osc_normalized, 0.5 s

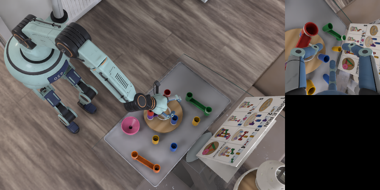R 653 176 922, 39 61 -69, 91 -16 38, 58, tips 0 -37 147, 32 18 146, -32 19 146. Camera 863 -337 2277, -24 31 -92, 79 61 1

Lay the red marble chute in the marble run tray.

[-0.397, -0.142, 0.047, -0.026, 0.026, 0.309, 0.19, 0.000, 0.000, 0.000, 0.000, 0.000, 0.000, 0.000, 0.000, 0.000]
